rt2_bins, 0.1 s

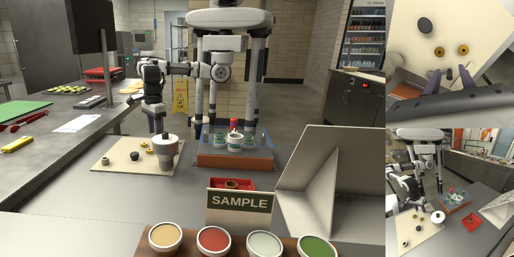R 704 -123 73, 0 1 -100, -50 -86 -1, 43. Base. Camera 1449 338 418, -87 -35 -36, -38 93 1

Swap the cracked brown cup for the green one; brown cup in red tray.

0 128 116 121 128 128 133 156 128 128 128
